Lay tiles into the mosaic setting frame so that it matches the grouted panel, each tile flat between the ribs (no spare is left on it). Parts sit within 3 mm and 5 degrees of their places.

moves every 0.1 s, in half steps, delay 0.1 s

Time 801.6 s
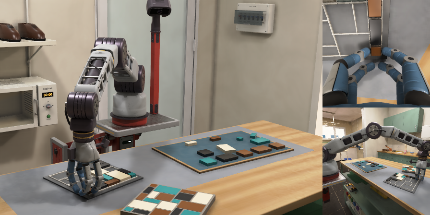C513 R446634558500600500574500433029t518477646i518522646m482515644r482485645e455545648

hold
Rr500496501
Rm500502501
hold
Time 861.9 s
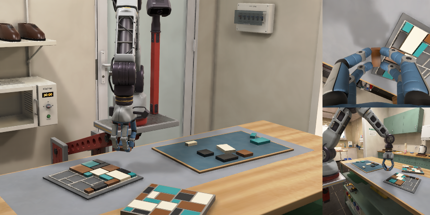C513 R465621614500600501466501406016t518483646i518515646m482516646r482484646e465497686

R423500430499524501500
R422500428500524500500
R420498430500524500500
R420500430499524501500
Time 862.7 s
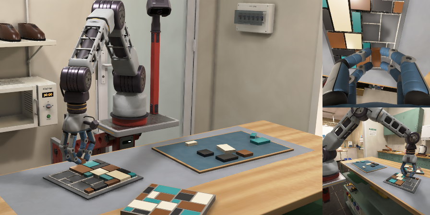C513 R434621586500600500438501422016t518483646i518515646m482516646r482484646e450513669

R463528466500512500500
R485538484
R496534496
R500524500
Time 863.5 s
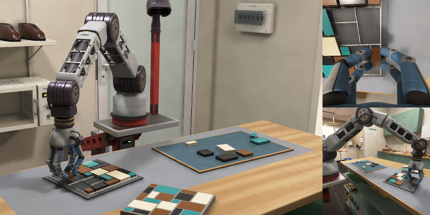C513 R427631580500600501433501426016t518483646i518515646m482516646r482484646e445524661

R500510500
R500506500
hold
hold
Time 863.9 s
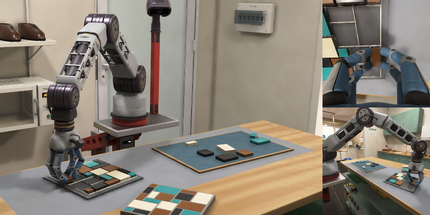C513 R427633580500600500433500426016t518483646i518515646m482516646r482484646e445525660

hold
R501500501
R501502501500502500500
R501504499
R500506497
R500504500
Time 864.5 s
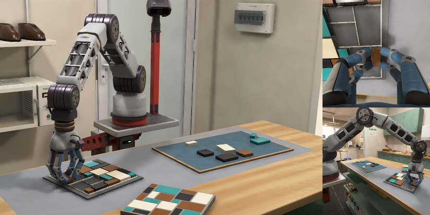C513 R428633580500600500432500427016t518483646i518515646m482516646r482484646e445525660

R499504501
hold
R500502500
hold
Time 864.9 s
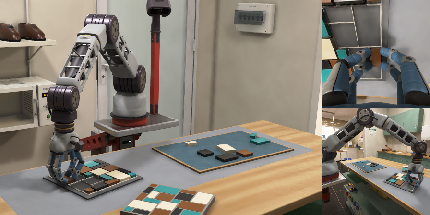C513 R427634580500600500432500427016t518483646i518515646m482516646r482484646e445525660

hold
Rt500504498i500495498m500494498r500506498
Rt500501500i500499500m500499500r500501500
Rt500499500i500501500m500501500r500499500
Rt500499500
Rt500499500i500501500m500501500r500499500
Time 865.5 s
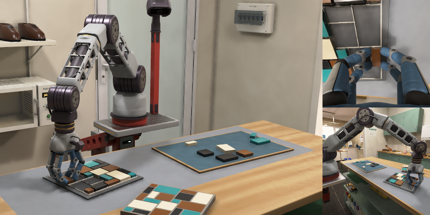C513 R427634580500600500432500427020t518482646i518517646m482518646r482482646e445525660

Rt500499500i500501500r500499500
Rt500497500i500503500m500503500r500497500
hold
Ri500503500m500503500r500497500
Ri500503500m500502500
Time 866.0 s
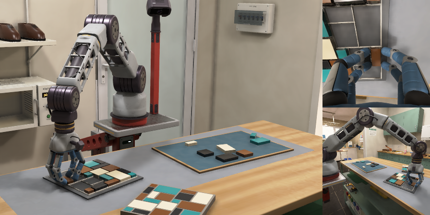C513 R427634580500600500432500427025t518479646i518520646m482520646r482479646e445525660

Rt500499500m500502500r500498500
hold
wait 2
R500492500t500498500i500503500m500502500r500498500
R500482500t500494500i500506500m500506500r500494500
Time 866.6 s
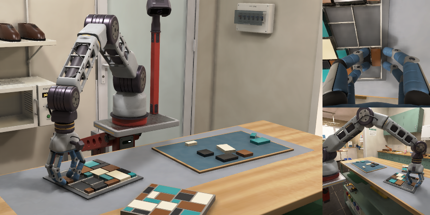C513 R427634580500600500432500427029t518478646i518522646m482522647r482478647e445525660

R500466500t500491500i500509500m500509500r500491500
R501456501t500489500i500511500m500511500r500489500
R517452509500494500500t500491500i500509500m500509500r500491500
R537456522500488500500
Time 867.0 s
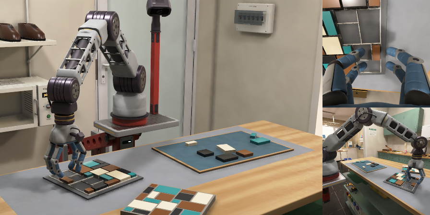C513 R429625580500600500433500426051t518466646i518533646m482533647r482467647e447521663

R562470537500480500500
R579488549500474500500
R587500552500472500500
R586500554500470500500
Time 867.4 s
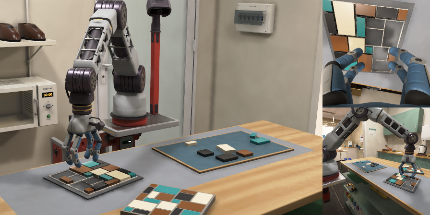C513 R442621589500600500445500417056t518464646i518535646m482535647r482465647e452513669

R586502554501470499500
R587500555501472499500
R586500554500472500500
R586498554500470500500
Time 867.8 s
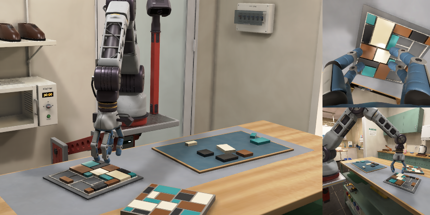C513 R463622602500600500467500406056t518464646i518536646m482535647r482464647e464503678

R586500554501470499500
R586500554501472499500
R586500554500472500500
R586500554500470500500
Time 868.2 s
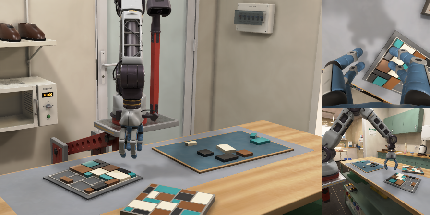C513 R481622613500600500487500401056t518464646i518536646m482535647r482464647e472498685

R587500552501470499500
R586500554501472499500
R586500554501472499500
R587500555501472499500
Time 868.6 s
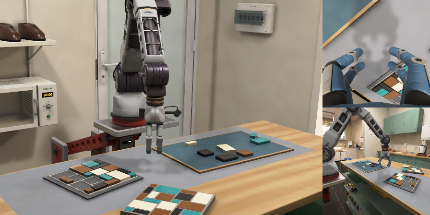C513 R497622623500600500507500400056t518464646i518536646m482535647r482464647e478495690

R587502555500470500500
R585500555500470500500
R586500554501472499500
R586498551501472499500
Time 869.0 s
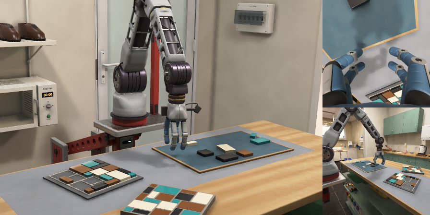C513 R518622636499600500530500405056t518464646i518536646m482535647r482464647e489493697

R585500552501472499500
R583502554501472499500
R583506551500472500500
R575512545500474500500
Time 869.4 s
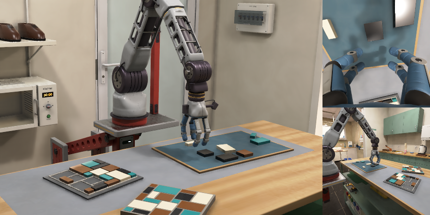C513 R536622648499600500550500413056t518464646i518536646m482535647r482464647e497493702

R550532530501484499500
R521550513501492499500
R506550503
R501538501
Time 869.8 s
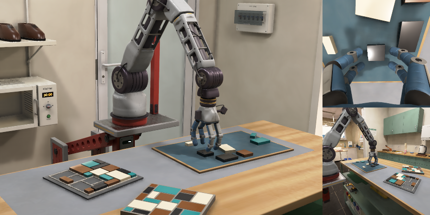C513 R543631652499600500557501418056t518464646i518536646m482535647r482464647e503497700

R500524500
R500514500
hold
hold
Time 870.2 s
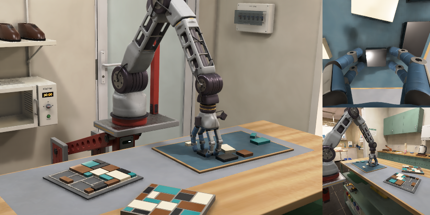C513 R543634652500600500557501418056t518464646i518536646m482535647r482464647e505499698

hold
Rt500503500i500497500m500497500r500503500
Rt500505500i500495500m500495500r500505500
hold
Rt500504500i500495500m500495500r500505500
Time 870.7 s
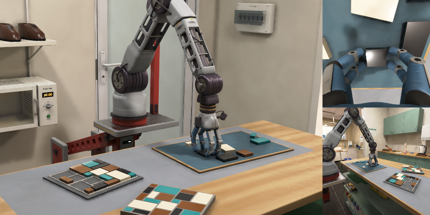C513 R543634652500600500557501418050t518467646i518533646m482533647r482467647e505498698

Rt500504500i500495500m500495500r500505500
Rt500504500
Ri500495499m500495499r500505499
Rt500507498i500489497m500488497r500512497
Rt500511497i500483495m500483495r500517495
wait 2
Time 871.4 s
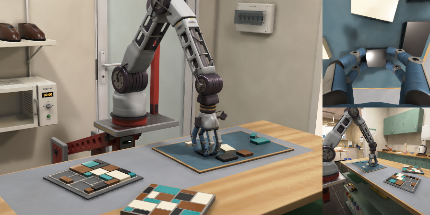C513 R543634652500600500557501418041t518471646i518528646m482528646r482471646e505499698

Ri500485496
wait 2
R500492500
R500480500
R500464500
R497454497
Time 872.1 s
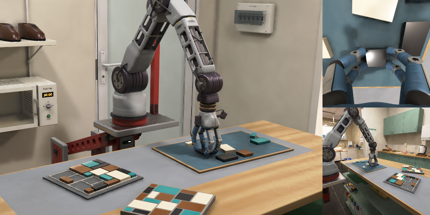C513 R543632652500600500557501418041t518471646i518528646m482528646r482471646e504498699

R482450490
R463456478500498500500
R438472463500496500500
R419492452500494500500
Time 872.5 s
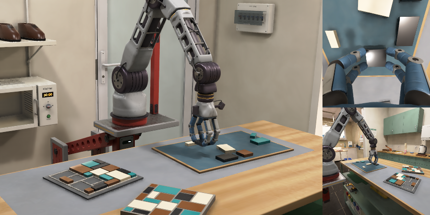C513 R537622648500600500558500418041t518471646i518528646m482528646r482471646e496493702

R411500446500494500500
R411500446500494500500
R410500448499494501500
R410498448499494501500
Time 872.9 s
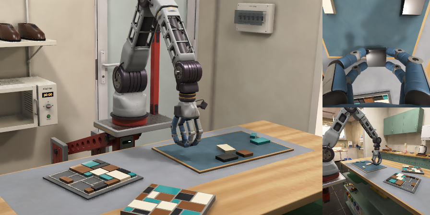C513 R519621637501600501561500421041t518471646i518528646m482528646r482471646e487493697

R410498445
R410498445500496500500
R410500445500494500500
R408500446500494503500
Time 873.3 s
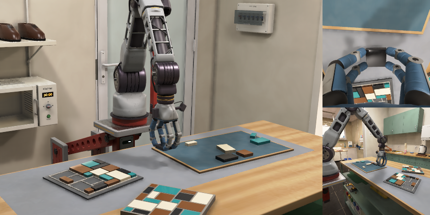C513 R499621626501600500564500423041t518471646i518528646m482528646r482471646e479494691

R410500448500494503500
R411498446499494501500
R411498446499494501500
R411498446499494501500
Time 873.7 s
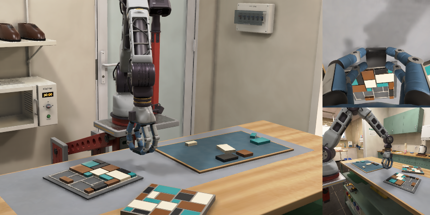C513 R480621614500600500567500426041t518471646i518528646m482528646r482471646e471498685

R411500446500494500500
R410500448500494500500
R408500446
R408500446499496501500
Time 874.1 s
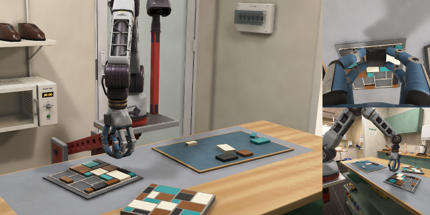C513 R463621604500600501570500429041t518471646i518528646m482528646r482471646e464502679

R410500448499494501500
R411500449499494501500
R421504454500494500500
R435510460
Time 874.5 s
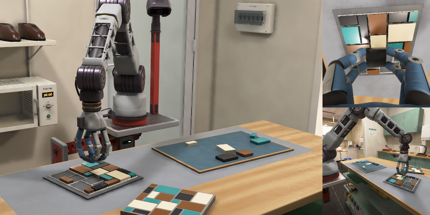C513 R441621591500600500573500432041t518471646i518528646m482528646r482471646e452511670

R460524475
R481536488499498501500
R494534497
R497524500
